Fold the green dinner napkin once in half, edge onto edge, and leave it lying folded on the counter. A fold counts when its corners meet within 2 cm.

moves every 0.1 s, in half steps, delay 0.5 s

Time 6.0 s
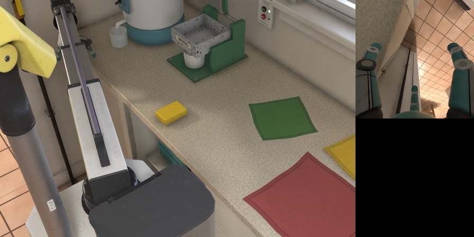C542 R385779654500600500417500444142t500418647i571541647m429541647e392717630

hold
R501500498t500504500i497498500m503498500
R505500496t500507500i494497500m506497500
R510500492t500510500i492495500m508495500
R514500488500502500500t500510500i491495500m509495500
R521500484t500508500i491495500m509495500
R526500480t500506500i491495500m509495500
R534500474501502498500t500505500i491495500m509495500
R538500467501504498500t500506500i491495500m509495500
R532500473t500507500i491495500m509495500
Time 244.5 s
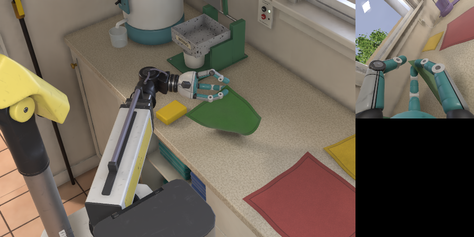C542 R525747560598507481490598486015t500472647i508504646m492503646e460743547

R513510489508514502500
R517514487511518504500
R519516488513520505500
R520516486513520505500
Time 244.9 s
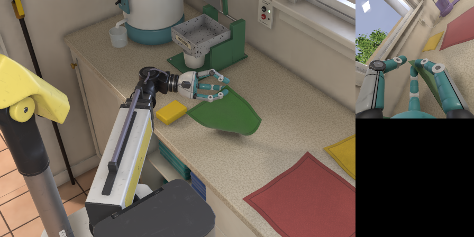C542 R525747560598507481490598486015t500472647i508504646m492503646e460743547

R518516485511520504500
R520518486513520505500
R520516486514522504500
R520516486514522504500
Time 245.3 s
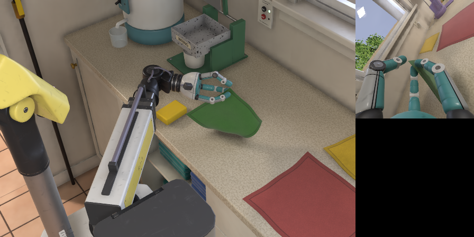C542 R527749557596510473488599492015t500472647i508504646m492503646e463743550

R519516488512522503500
R519518488512520503500
R516514489511516502500
R510510492509512501500
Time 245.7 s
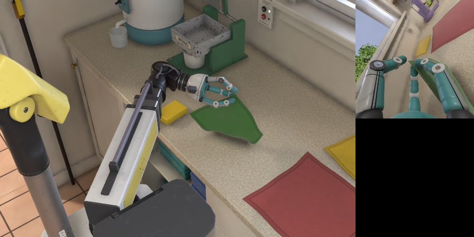C542 R531752554591516461484599502015t500472647i508504646m492503646e469743554

R504506493
hold
hold
hold
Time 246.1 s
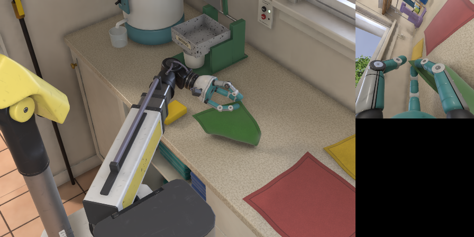C542 R535756551583522449484597515015t500472647i508504646m492503646e477743559

hold
hold
hold
hold
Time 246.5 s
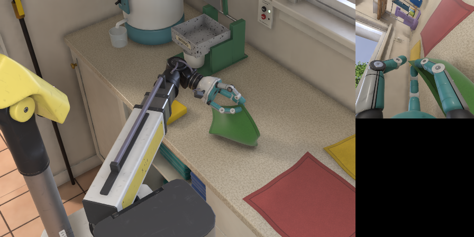C542 R536757550581524446484597519015t500472647i508504646m492503646e478743559

hold
hold
hold
hold
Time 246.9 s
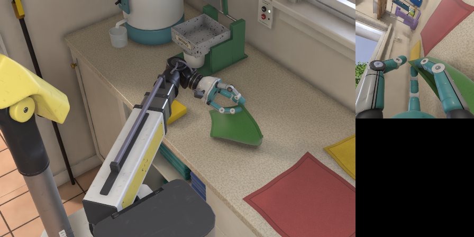C542 R536757550581524446484597519015t500472647i508504646m492503646e478743559

hold
hold
hold
hold
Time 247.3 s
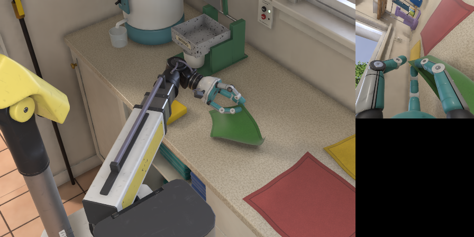C542 R536757550581524446484597519015t500472647i508504646m492503646e478743559

hold
hold
hold
hold
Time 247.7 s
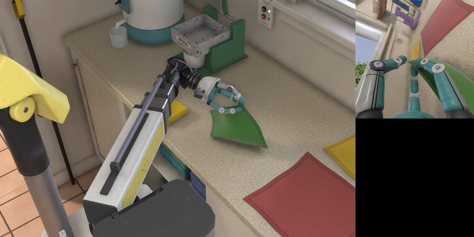C542 R536757550581524446484597519015t500472647i508504646m492503646e478743559

hold
hold
hold
hold
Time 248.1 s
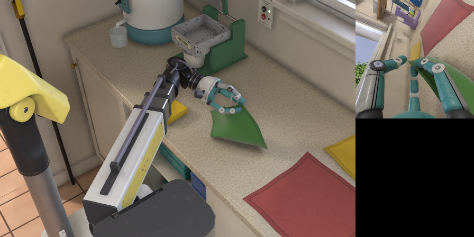C542 R536757550581524446484597519015t500472647i508504646m492503646e478743559

hold
hold
R500504496501502503500
R502508489500504504500
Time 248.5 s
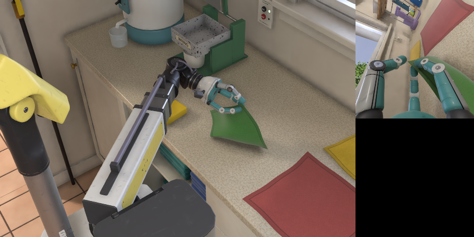C542 R536757550581524446484597519015t500472647i508504646m492503646e478743559

R504512481503506507500
R505516475504506509500
R505520468504508509500
R505522468505508512500
R504522470506508510500
R504522470506508510500
R502520469506508510500
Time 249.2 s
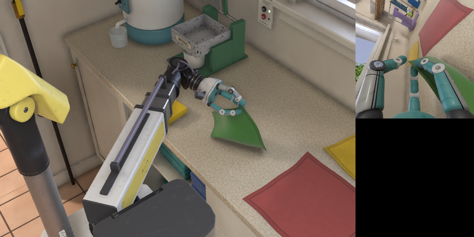C542 R536759548579526445482596520015t500472647i508504646m492503646e479743558

R501520470506508510500
R500520472506506510500
R502522473505506512500
R503518479504506509500
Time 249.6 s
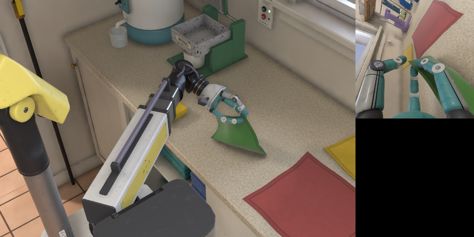C542 R537763542574533442476594524015t500472647i508504646m492503646e482743554

R503512483503504507500
hold
R500502496
hold
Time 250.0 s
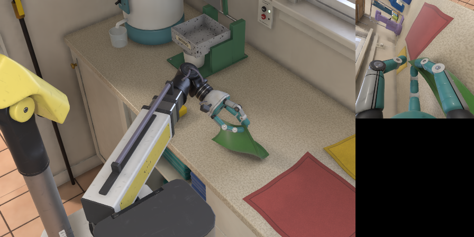C542 R537768535568541439471591529015t500472647i508504646m492503646e486743549

hold
hold
hold
hold
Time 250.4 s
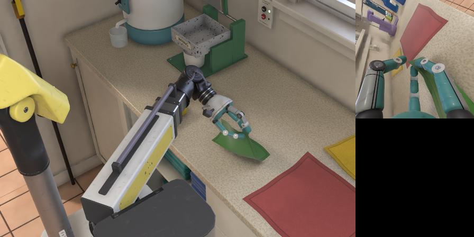C542 R538771532564545438468589531015t500472647i508504646m492503646e487743547

R503504502501500503500
R510508503499500506500
R518512506497498512500
R525514508495498516500
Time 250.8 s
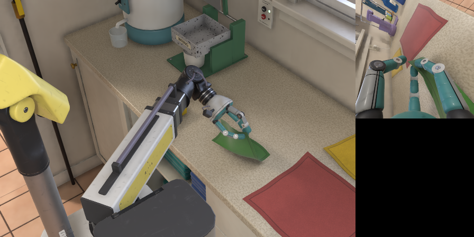C542 R538771532564545438468589531015t500472647i508504646m492503646e487743547

R529516510495498516500
R529516510496496519500
R526516511496496519500
R525516508496496519500
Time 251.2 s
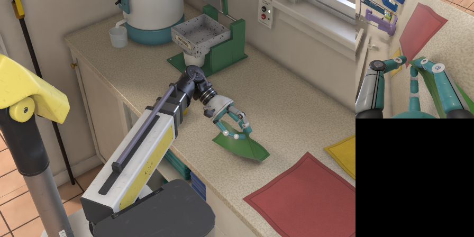C542 R539771532564546438466589531015t500472647i508504646m492503646e488743548

R525518508499496518500
R525520508499496518500
R526520506500498519500
R525520508500498519500
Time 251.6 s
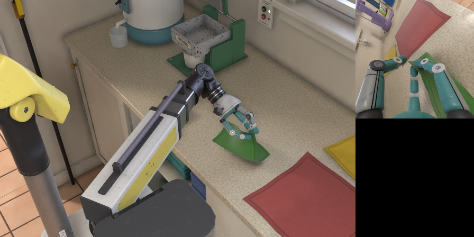C542 R544775534559552438454584527015t500472647i508504646m492503646e497743551

R525520505500496519500
R523522504502496520500
R524524503504496521500
R524524503504498521500
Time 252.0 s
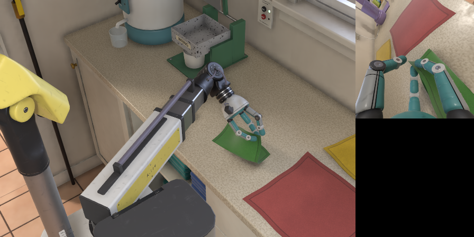C542 R549778535554558438444579525015t500472647i508504646m492503646e503743552

R524524503507496520500
R525524501508496518500
R519520500507498516500
R512512500506500510500
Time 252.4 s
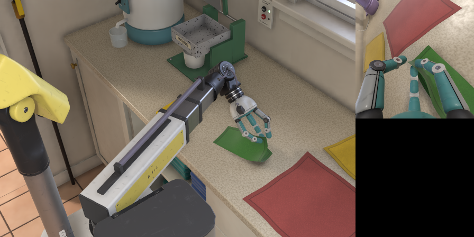C542 R554784537545566440432569524015t500472647i508504646m492503646e513743553

R503506499
hold
R501500498
hold
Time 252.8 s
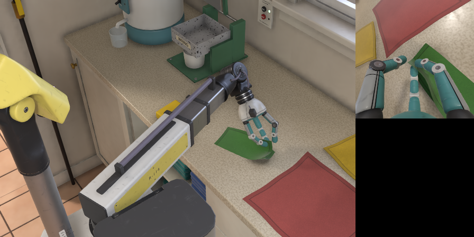C542 R559788537538573444423559525015t500472647i508504646m492503646e519743552

hold
hold
hold
R498496496497500498500
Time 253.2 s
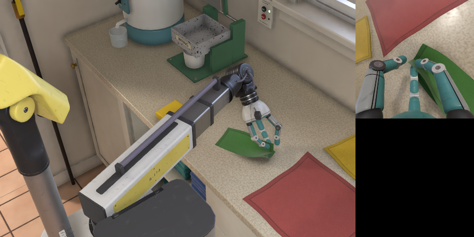C542 R560790537535576445421555526015t500472647i508504646m492503646e522743551

R497492493495500497500
R496490491495500497500
R499492490495500497500
R498492487495500497500
R497494489
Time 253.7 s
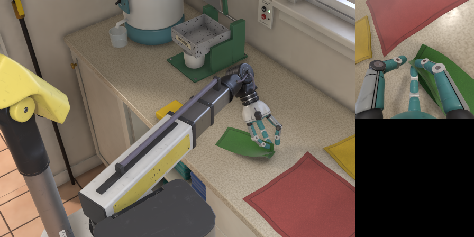C542 R560790537535576445421556526015t500472647i508504646m492503646e522743551

R496494491497500498500
R498494492497500498500
hold
hold
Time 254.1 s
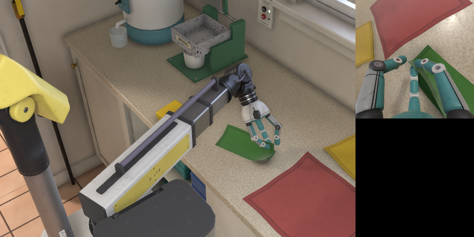C542 R560788535537573443422558524015t500472647i508504646m492503646e521743551

hold
hold
hold
Ri506504500m498503501
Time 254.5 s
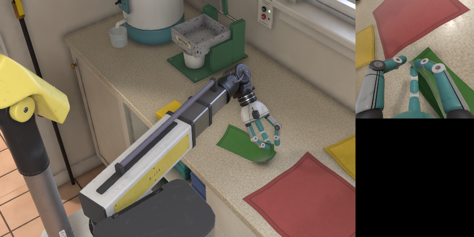C542 R559787533538571441423560523015t500472647i508504646m492503646e520743550

hold
Ri506504500
Ri506504499m499501500
Ri506504499
Ri507504500
Ri509505501
Ri509506501
Ri509506501
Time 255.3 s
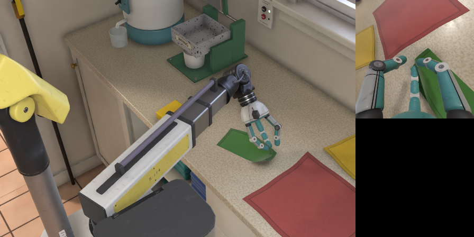C542 R559787533538571441423560523021t500472647i514508646m490506647e520743550

Ri507504500
hold
hold
hold
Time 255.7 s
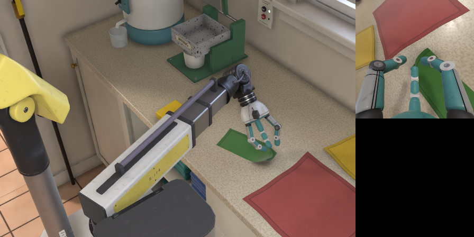C542 R559787533538571441423560523026t500471647i521512646m490506647e520743550

hold
R503500502
R509500508
R517500515
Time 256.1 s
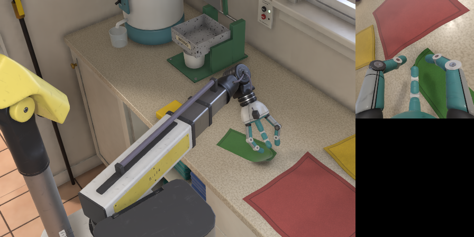C542 R559787533538571441423560523033t500471647i530517646m490506647e520743550

R521498519498500499500
R520494521497500498500
R518492520497500498500
R516492521495498497500
R516490521495498497500
